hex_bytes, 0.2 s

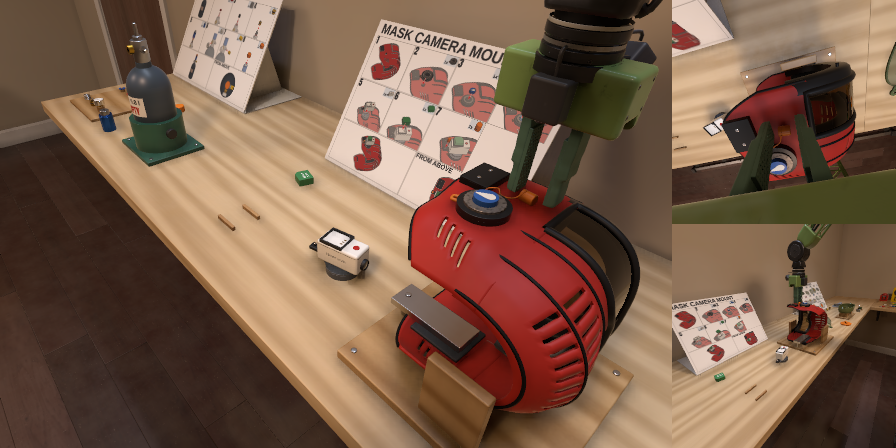R 202 244 385, -1 100 0, 67 1 -75, 28. Camera 462, 0 59 81, 100 -1 0

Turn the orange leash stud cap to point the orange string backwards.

800800800800800800C44
